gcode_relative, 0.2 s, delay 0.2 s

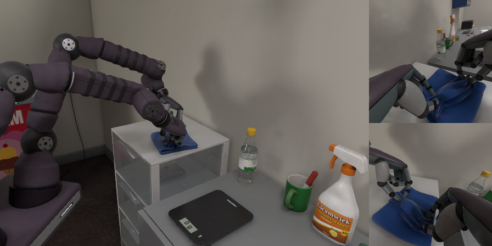R 496 361 40, -21 36 -91, 86 51 0, 0, tips 15 30 139, 16 52 140, 7 37 70, -9 35 64, -22 33 57. L 475 478 40, 2 -42 -91, -100 -5 0, 0, tips 16 -32 139, 16 -51 139, 7 -37 70, -9 -33 64, -23 -34 56. Camera 705 -570 509, -15 91 -38, 99 17 2

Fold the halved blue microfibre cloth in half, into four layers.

T1 G91 G1 X0.0 Y0.0 Z0.0 A0.0 B0.0 C0.0 S6.6
T1 M100 (thumb) 0.1 -1.0 0.0
T1 M100 (middle) 0.1 -0.6 3.6
T2 G91 G1 X0.0 Y0.0 Z0.0 A0.0 B0.0 C0.0 S8.2
T2 M100 (index) 0.9 1.4 -0.5
T2 M100 (middle) 0.0 0.3 2.1
